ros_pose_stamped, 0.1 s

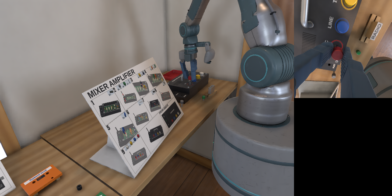R 402 -232 909, -10 0 -99, -99 -3 10, 23. Base. Camera -46 691 1282, 58 -69 -43, -78 -62 -7
pose: {position: {x: 0.4019, y: -0.2320, z: 0.9086}, orientation: {x: 0.715, y: -0.697, z: -0.037, w: 0.037}}
gripper: {position: 0.0229}
base: {forward: 0.0000, left: 0.0000, turn_left: 0.000}

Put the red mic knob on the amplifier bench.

pose: {position: {x: 0.4003, y: -0.2335, z: 0.9118}, orientation: {x: 0.715, y: -0.697, z: -0.036, w: 0.037}}
gripper: {position: 0.0000}
